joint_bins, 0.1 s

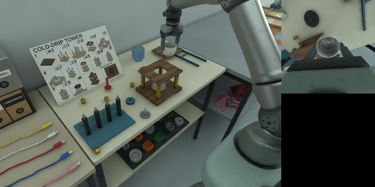R joints 14 41 -4 72 3 66 -2, 639 -176 202, 1 0 -100, -28 -96 0, 76. Torso joints 519. Base. Camera 30 561 690, 57 -49 -66, -65 -76 1

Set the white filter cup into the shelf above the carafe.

122 118 129 142 127 124 131 154 128 128 128 128
